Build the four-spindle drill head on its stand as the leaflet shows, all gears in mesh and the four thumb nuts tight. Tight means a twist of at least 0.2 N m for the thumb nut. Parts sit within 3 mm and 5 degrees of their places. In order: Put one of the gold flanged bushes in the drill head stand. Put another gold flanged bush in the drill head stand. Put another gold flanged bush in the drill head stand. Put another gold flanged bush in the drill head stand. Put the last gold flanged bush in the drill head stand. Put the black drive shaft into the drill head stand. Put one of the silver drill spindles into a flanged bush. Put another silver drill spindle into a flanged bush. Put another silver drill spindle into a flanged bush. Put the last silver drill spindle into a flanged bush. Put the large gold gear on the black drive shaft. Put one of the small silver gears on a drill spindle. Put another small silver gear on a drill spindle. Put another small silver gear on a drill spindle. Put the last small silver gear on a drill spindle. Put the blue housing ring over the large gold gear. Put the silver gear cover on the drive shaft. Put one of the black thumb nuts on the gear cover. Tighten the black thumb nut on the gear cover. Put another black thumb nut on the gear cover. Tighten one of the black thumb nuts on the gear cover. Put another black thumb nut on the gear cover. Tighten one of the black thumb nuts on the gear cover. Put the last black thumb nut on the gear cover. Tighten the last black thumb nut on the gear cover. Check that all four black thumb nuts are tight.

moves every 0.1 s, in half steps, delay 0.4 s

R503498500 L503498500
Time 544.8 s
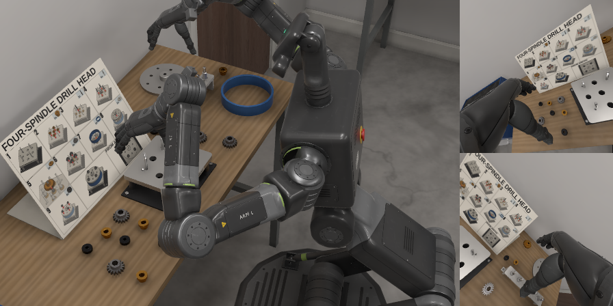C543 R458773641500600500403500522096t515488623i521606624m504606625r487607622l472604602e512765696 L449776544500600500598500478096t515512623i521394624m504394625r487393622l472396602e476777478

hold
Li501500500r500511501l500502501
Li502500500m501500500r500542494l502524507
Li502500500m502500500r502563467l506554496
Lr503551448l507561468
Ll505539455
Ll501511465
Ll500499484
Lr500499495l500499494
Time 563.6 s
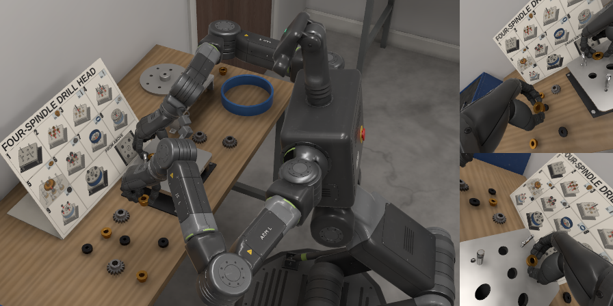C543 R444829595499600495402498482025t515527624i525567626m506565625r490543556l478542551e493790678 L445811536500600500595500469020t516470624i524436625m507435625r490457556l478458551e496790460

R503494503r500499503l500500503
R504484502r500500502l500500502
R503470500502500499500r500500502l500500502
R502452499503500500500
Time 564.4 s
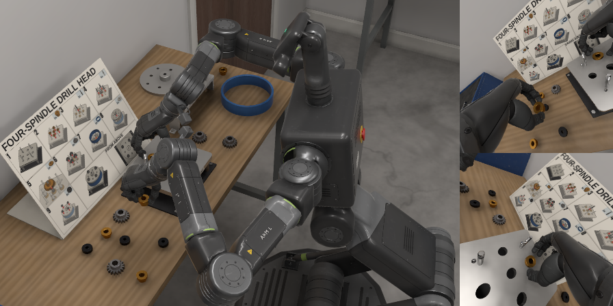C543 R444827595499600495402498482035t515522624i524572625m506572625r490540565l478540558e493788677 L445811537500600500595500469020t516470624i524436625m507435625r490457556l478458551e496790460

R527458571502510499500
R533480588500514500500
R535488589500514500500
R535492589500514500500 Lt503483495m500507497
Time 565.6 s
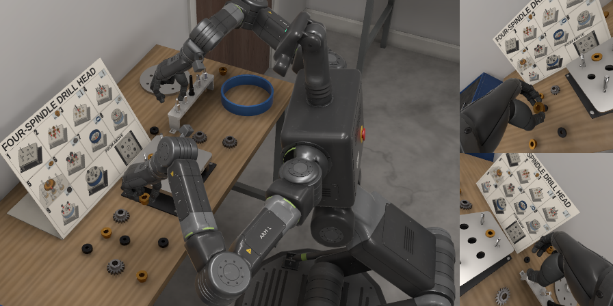C543 R457805630500600500400500501035t515522624i524572625m506572625r490540566l479539560e513778700 L445811538500600500595500469020t516470624i523436625m506435624r490457556l478458551e494790461

R535504589500516500500t500499500m500501500 L513480560
R536508588500516500500 L513486560
R539510588500518500500i500501500 L513492560
R541510584500518500500 L514496559e461486550
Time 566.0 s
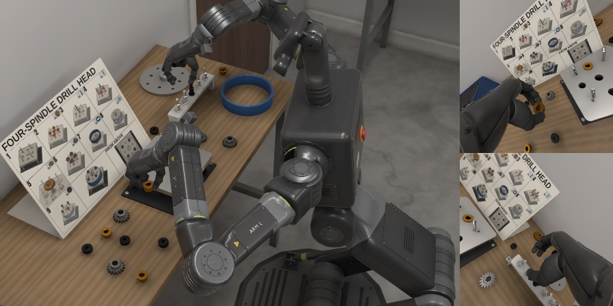C543 R463804649499600500401499511035t515522624i524572625m506572625r490540566l479539560e528781711 L447808548500600500595500469020t516470624i523436625m506435624r490457556l478458551e485789467

R542510582502518499500t500499500m500501500 L514498559501500502500
R541510581502518499500i500501500 L514500559
R537512582500518500500t500499500i500501500m500501500 L513500560503500500500
R536512585500518500500 L513500560
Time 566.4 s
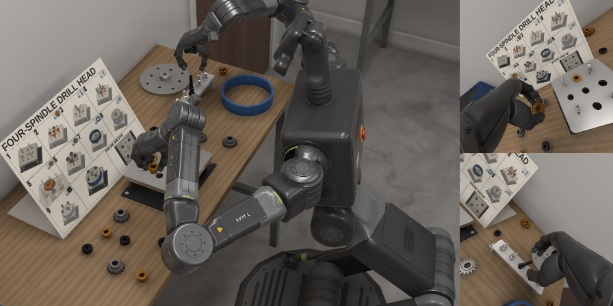C543 R470806667500600500403500523036t515521624i524572625m506573625r490540566l479539560e545784717 L449805560500600500595500469020t515470624i523436625m506435625r490457556l478458551e475787479

R538510584500518500500t500499500i500501500m500501500 L513502558e476480555
R541510584500518500500 L514504556501500502500e479478552
R541512581500518500500t500498500i500501500m500501500 L513508552e485478547
R540518579502520499500 L511526541e488496535
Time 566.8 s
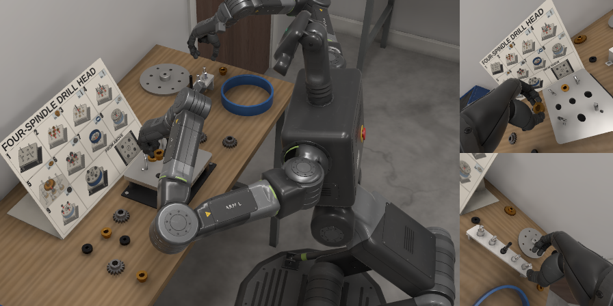C543 R478809685500600500407500535038t515520624i524574625m506574625r490540566l479539560e562787720 L452805573500600501595501469020t515470624i523436625m506435625r490457556l478458551e467785491

R536530569503518500500 L507544526503498500500e491514521
R524556546 L502558511
R510572523500504500500 L501556502
R505576506 L502552496
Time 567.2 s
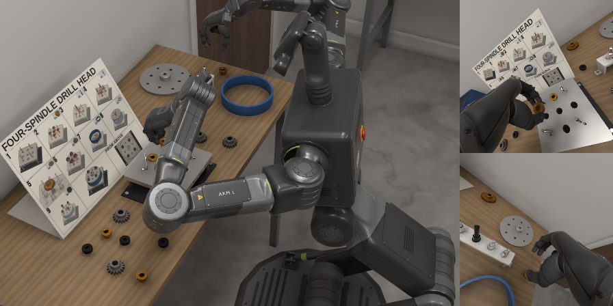C543 R486812703500600499412500547040t515519624i524575625m506575625r490540566l479539560e578789719 L454807586499600501595501469020t515470624i523436625m506435625r490457556l478458551e463781502

R504566499e517506496 L502544496
R503546497 L500530497
R502530496 L502518499
L502506499
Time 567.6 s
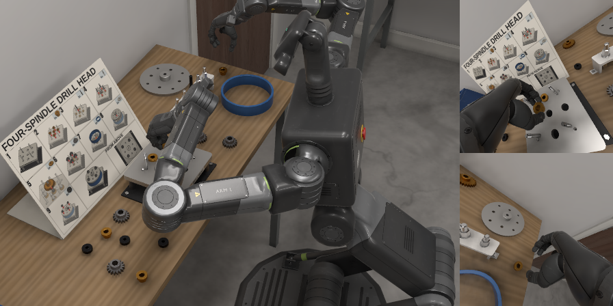C543 R491823714500600500416500554042t515518624i524575625m506575625r490540566l479539560e588789716 L455818590499600502595501470020t515470624i523436625m506435625r490457556l478458551e461786505

R503502497
R502496499
hold
Lt500480494
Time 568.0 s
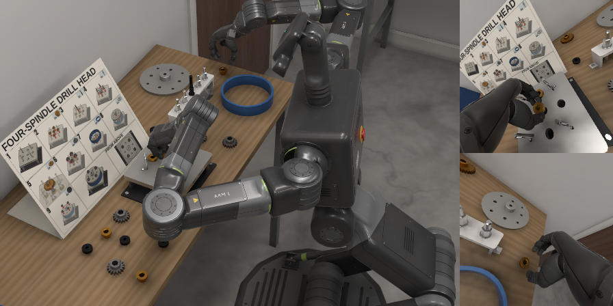C543 R492834714500600500416501555042t515518624i524575625m506575625r490540566l479539560e590790716 L455825589499600502595501470020t515470624i523436625m506435625r490457556l478458551e461790504

hold
R499498496 L499498496
hold
L500498494
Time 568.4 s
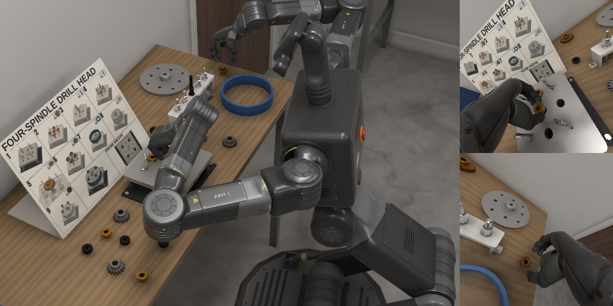C543 R492834714500600500416500555042t515518624i524575625m506575625r490540566l479539560e590790716 L455826589499600502595501470020t515470624i523436625m506435625r490457556l478458551e461791504

R500496497 Lt504481494
hold
hold
R500500497 L502500499
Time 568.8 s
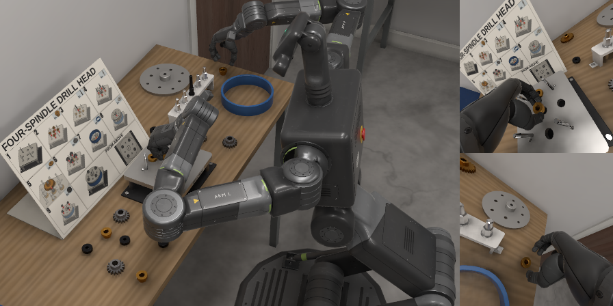C543 R491834714500600500416500555042t515518624i524575625m506575625r490540566l479539560e590790716 L455826589499600502595501470020t513470624i523436625m506435625r490457556l478458551e461791503

R500502497 L502504499497500500500e501494504
R502506496 L502506499
R502508496 L502504499497500500500
R502512496 L502506499
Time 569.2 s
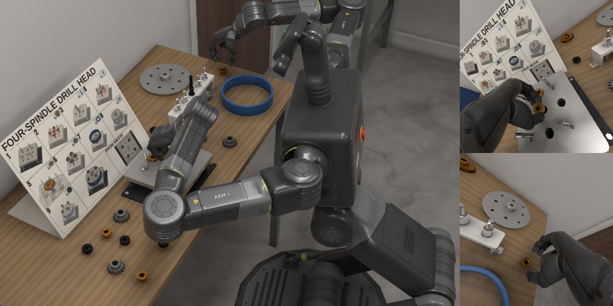C543 R491834714500600500416500555042t515518624i524575625m506575625r490540566l479539560e590790716 L455826589499600502595501470020t514470624i523436625m506435625r490457556l478458551e461791503

R500510497501498502500 L502502499
R500510497e500508500 L502502499
R502508496
R500508497 L500500497
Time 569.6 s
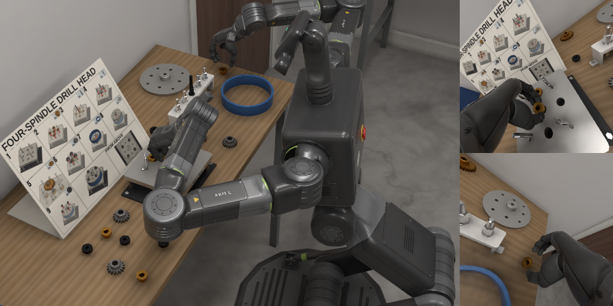C543 R491836713500600500416501555042t515518624i524575625m506575625r490540566l479539560e590789716 L455827589500600501595500470020t515470624i523436625m506435625r490457556l478458551e461790504

R500508497 L500500497
R502510496 L502502496
R502510496 L503502497
R502510499 L503504497
